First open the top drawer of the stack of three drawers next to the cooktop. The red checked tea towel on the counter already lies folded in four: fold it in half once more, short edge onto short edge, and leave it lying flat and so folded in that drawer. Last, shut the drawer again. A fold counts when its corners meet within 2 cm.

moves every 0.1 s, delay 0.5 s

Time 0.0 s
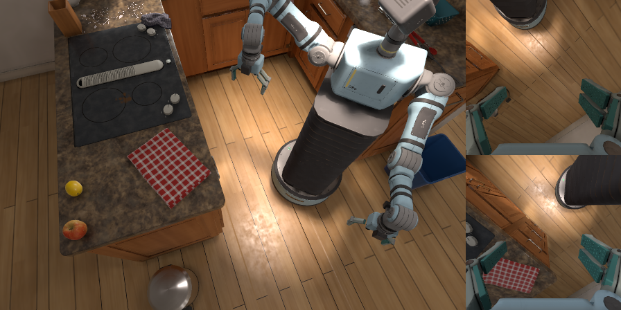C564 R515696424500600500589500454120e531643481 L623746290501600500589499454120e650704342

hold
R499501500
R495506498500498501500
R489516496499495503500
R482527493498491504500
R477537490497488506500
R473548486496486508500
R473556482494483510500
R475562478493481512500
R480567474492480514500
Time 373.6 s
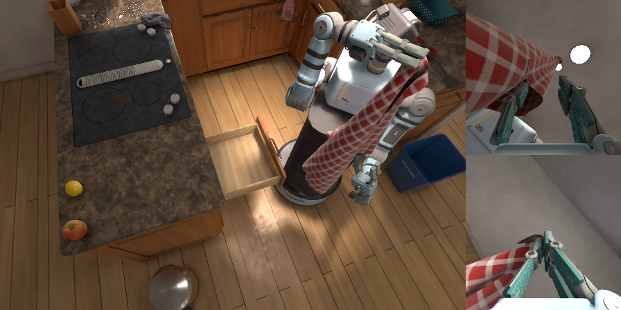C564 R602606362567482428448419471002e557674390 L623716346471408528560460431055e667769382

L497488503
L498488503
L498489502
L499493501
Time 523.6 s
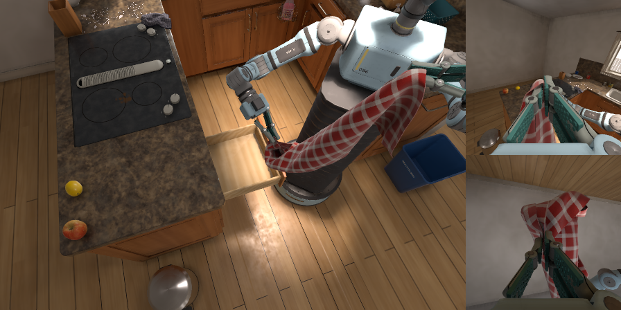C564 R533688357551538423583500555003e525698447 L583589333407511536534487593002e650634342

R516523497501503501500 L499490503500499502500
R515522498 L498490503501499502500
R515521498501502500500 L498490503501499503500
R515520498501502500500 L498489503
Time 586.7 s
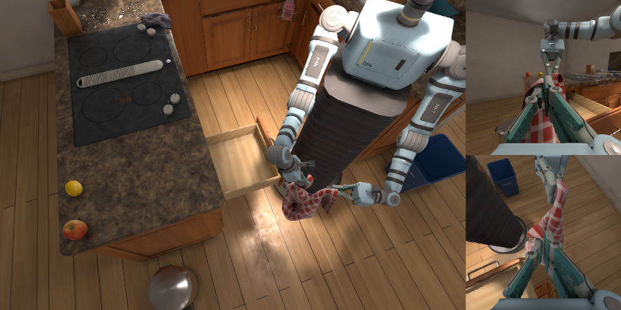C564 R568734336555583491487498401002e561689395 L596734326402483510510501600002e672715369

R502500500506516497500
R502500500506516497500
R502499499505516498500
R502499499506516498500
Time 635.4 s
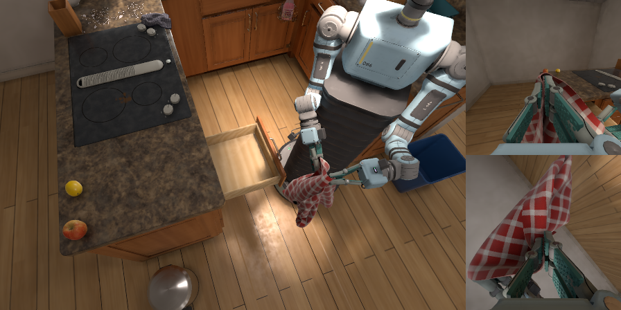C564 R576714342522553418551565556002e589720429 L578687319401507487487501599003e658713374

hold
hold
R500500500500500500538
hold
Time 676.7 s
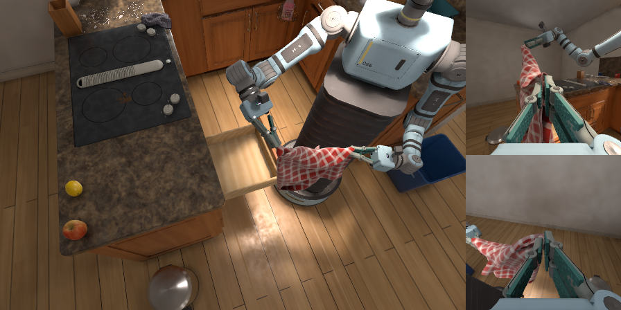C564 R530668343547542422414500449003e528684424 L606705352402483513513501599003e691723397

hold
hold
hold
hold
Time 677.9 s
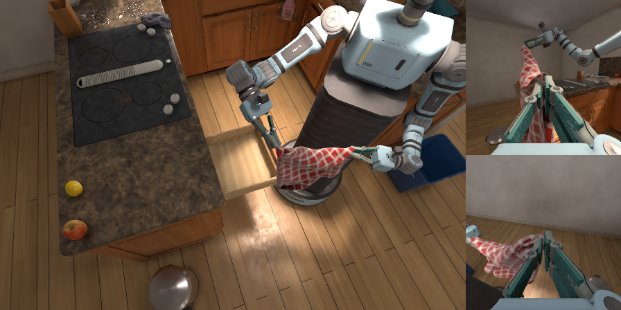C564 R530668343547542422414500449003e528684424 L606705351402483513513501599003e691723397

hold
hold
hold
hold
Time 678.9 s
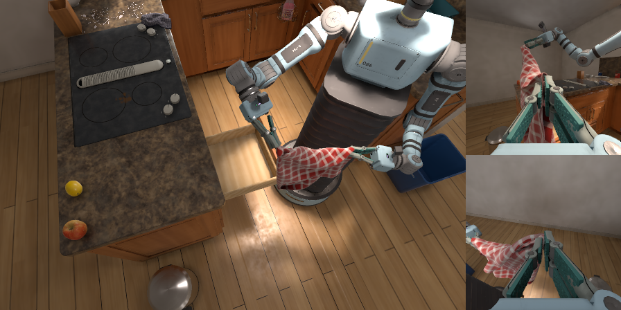C564 R530668343547542422414500449003e528684424 L606705351402483513513501599003e691723397

R499456504 L500459504
R499431504 L500434505
R502520501 L503522503
R502583499 L504583501
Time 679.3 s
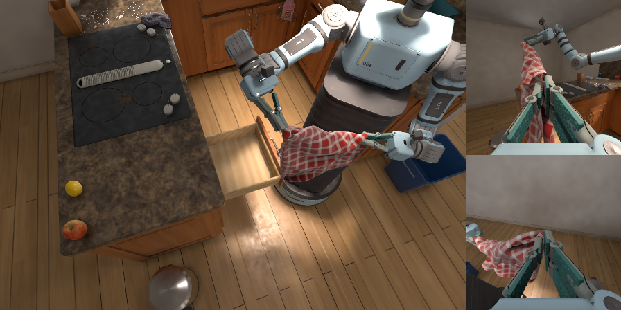C564 R531647342547543423414500449003e526666414 L606684350402484513513501599003e690721385

R498513501 L500514500
R494424501 L496424499
R497460500 L497459500
R503568498 L501566500
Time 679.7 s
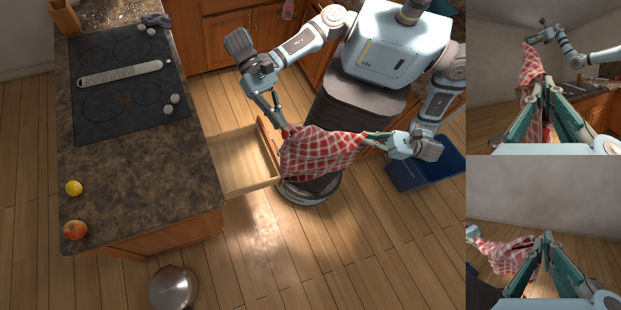C564 R530642343547542422414500448003e526666414 L606681351402485513513501599003e692721386

R504598500 L501595501
R500553504 L499550503
R498515504 L498512502
hold
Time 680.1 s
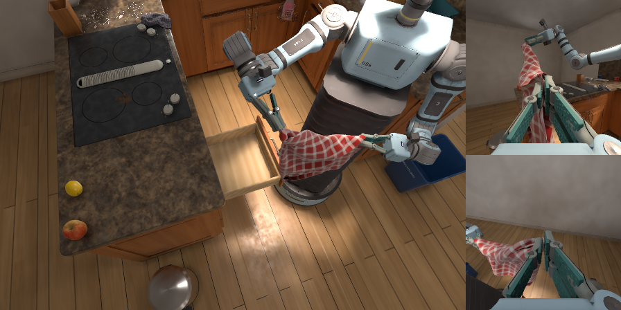C564 R529640343547542422415500448003e526668415 L605679351402485513513501599003e691721387

hold
hold
hold
hold
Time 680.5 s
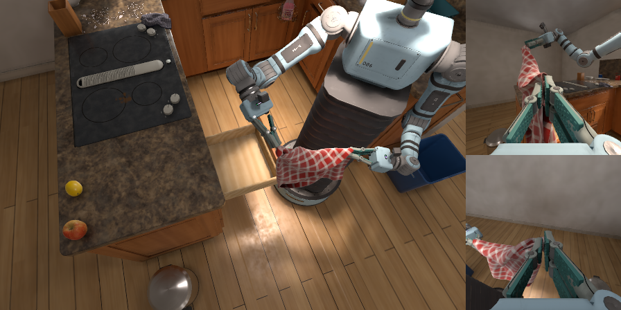C564 R530667343547542422414500449003e528684424 L605706351403481513513500599003e690723398

hold
hold
R500500500
L501500500
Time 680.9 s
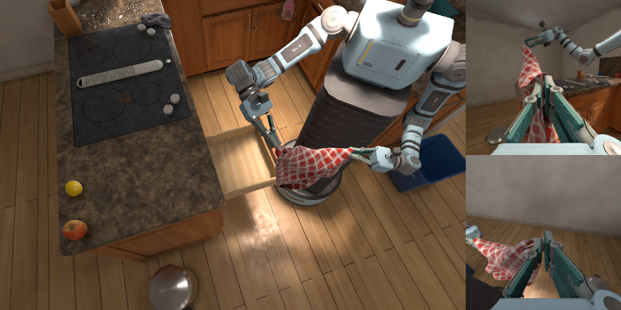C564 R531668343547542422414500449003e528684425 L605706351402483513513500599003e690723397

hold
hold
hold
hold
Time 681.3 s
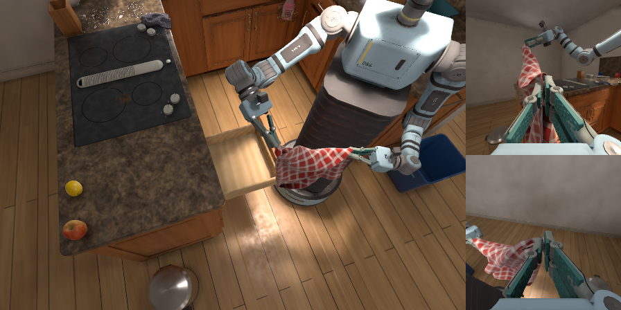C564 R530668343547542422414500449003e528684425 L605706351402483513513501599003e690723397

hold
hold
hold
hold
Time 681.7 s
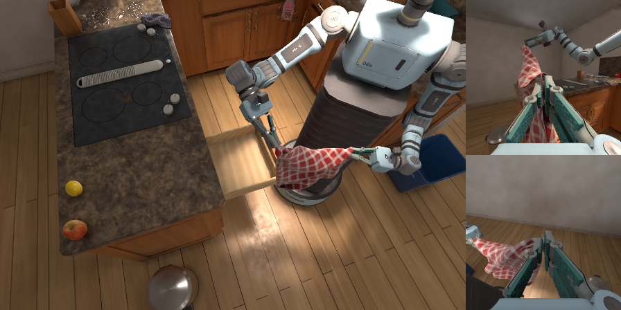C564 R530668343547542422414500449003e528684424 L605706351402483513513501599003e690723397

hold
hold
hold
hold
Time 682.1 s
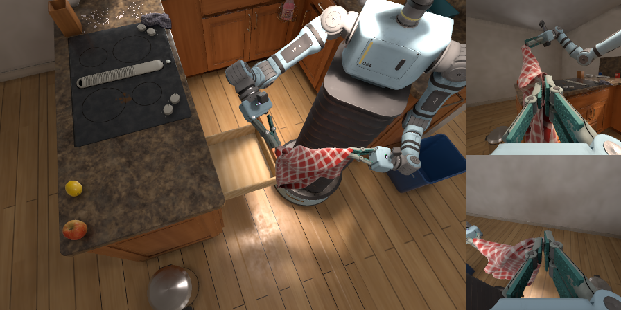C564 R530668343547542422414500449003e528684424 L605706351402483513513501599003e690723397

hold
hold
hold
hold
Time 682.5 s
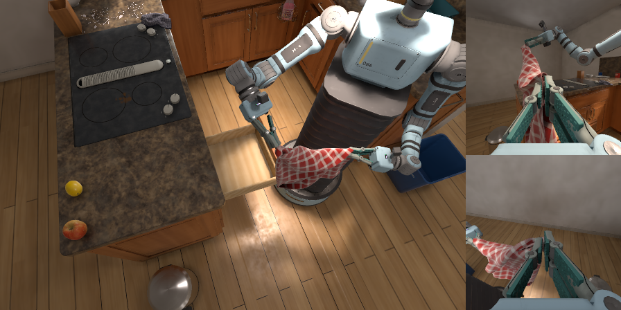C564 R530668343547542422414500449003e528684424 L605706351402483513513501599003e690723397

hold
hold
hold
hold
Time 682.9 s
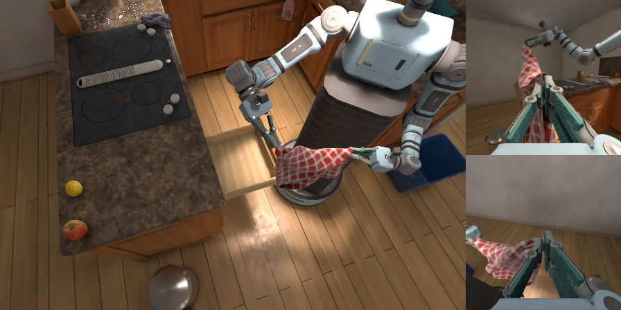C564 R530668343547542422414500449003e528684424 L605706351402483513513501599003e690723397

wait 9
R501495496 L501495496
R505471476 L505471475
R508448467 L507449465
R498459517 L497462519
R488479565 L489481570
R493479525498501500500 L498478528
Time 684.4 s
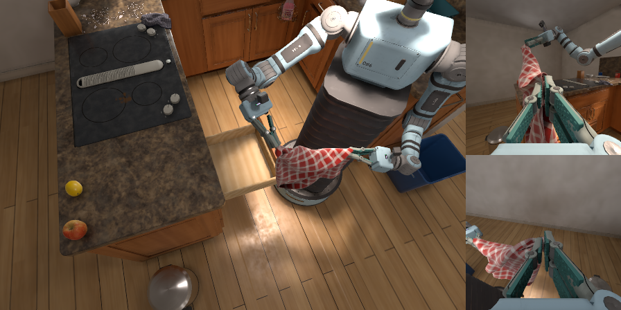C564 R530668343547542422414500449003e528684424 L605706351402483513513501599003e690723397

R504467449 L510467451
R508492453 L507493454
R500538522 L496539522
R495541552 L492541552
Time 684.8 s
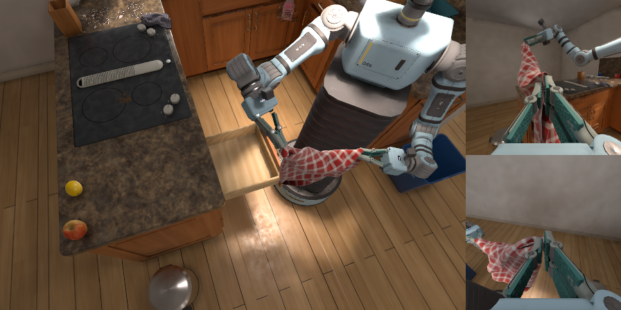C564 R531654338547543423414501448003e528674416 L606692346402485514514500599003e691722389

R502491503 L499489501
R508455448 L507452446
R508487472 L504486471
R500540533 L496542533
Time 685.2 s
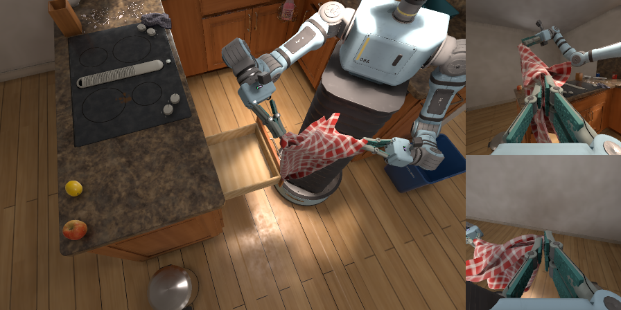C564 R529646337548541423415501448003e530667410 L606685346402484515515502599003e693720382

R498516545 L494517545
R502447515 L497442513
R502475494 L501470491
R507569488501499500500 L505568486
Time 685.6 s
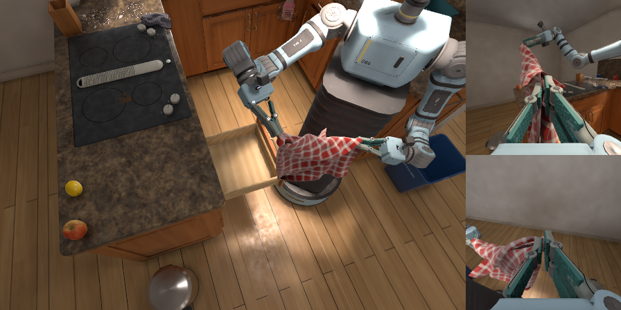C564 R529647339547540422414500448003e529669410 L605685348402484515515502599003e692720383

R507591489 L507593489
R503547496 L504547497
R499511503 L500510502
hold
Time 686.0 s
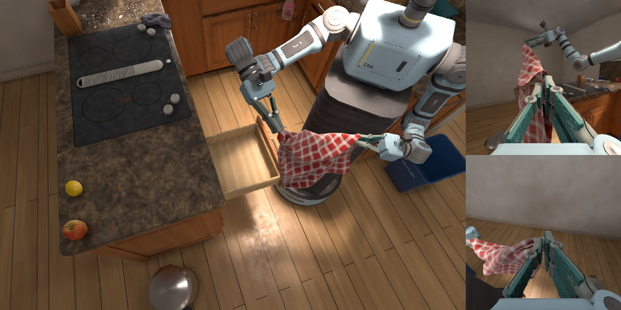C564 R530645346546541421414500449003e524670418 L604683354402484513513500599003e688723391

R500499505 L499499504
hold
hold
hold
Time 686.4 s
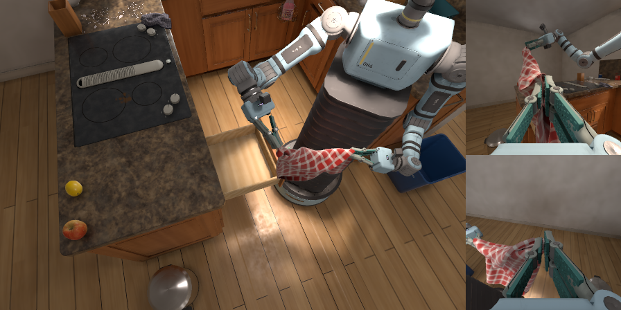C564 R532668342547542422414500449003e528685425 L606706350403481513513500599003e691723397

L501500498
R501500498 L501500499
R501499498 L501500499
hold
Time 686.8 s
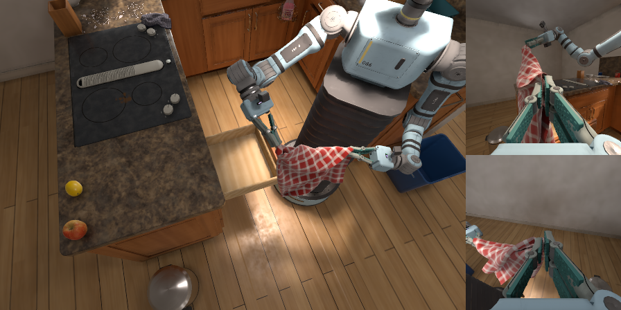C564 R531668344547542422414500449003e528685426 L606706352402483513513501599003e691723397

hold
hold
hold
hold
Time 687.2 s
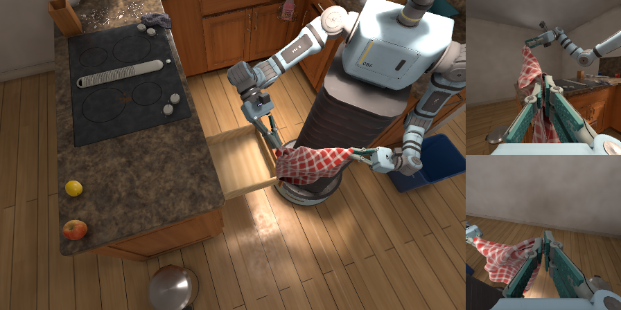C564 R532669343547542422414500449003e528685425 L606706351402483513513500599003e691723397

hold
hold
hold
hold
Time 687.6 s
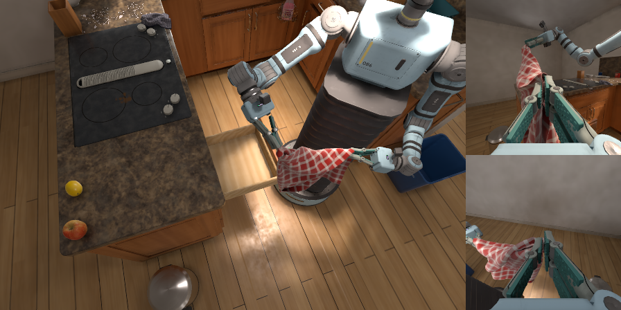C564 R532668342547542422414500449003e528685424 L606706350402483513513501599003e691723396

hold
hold
hold
hold
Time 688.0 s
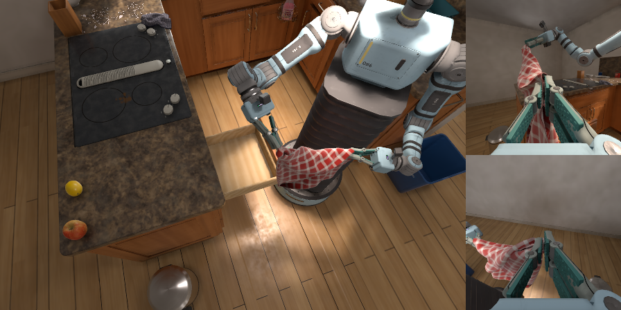C564 R532668342547542422414500449003e528685424 L606706351402483513513501599003e691723396

hold
hold
hold
hold
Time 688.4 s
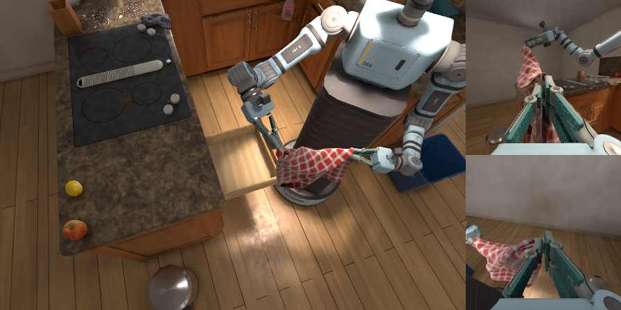C564 R532668342547542422414500449003e528685424 L606706350402483513513501599003e691723396

hold
hold
hold
hold
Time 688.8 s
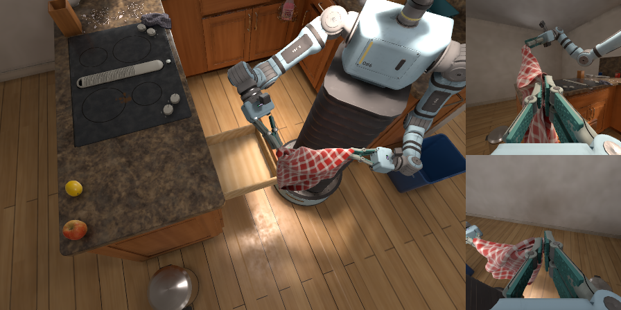C564 R532668342547542422414500449003e528685424 L606706351402483513513501599003e691723396

hold
hold
hold
hold
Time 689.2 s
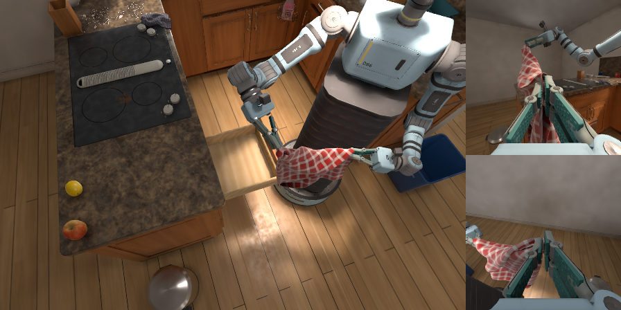C564 R532668342547542422414500449003e528685424 L606706351402483513513501599003e691723396

hold
hold
hold
hold
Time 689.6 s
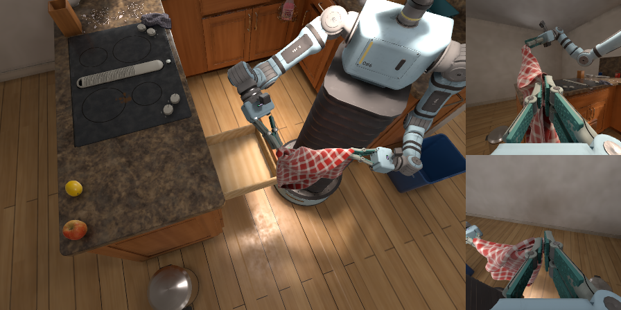C564 R532668342547542422414500449003e528685424 L606706351402483513513501599003e691723396

hold
hold
hold
hold
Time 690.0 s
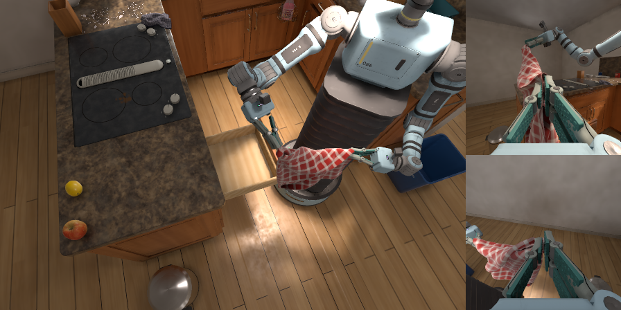C564 R532668342547542422414500449003e528685424 L606706351402483513513501599003e691723396

hold
hold
hold
hold
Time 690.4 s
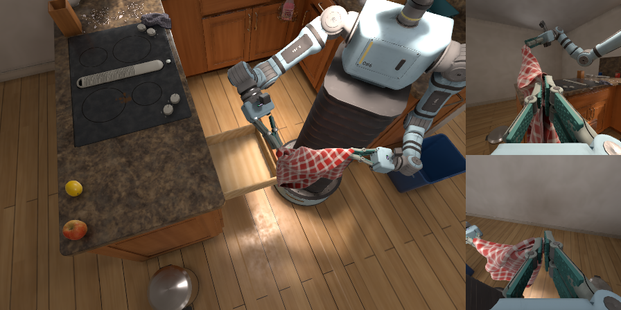C564 R532668342547542422414500449003e528685424 L606706351402483513513501599003e691723396

hold
hold
hold
hold
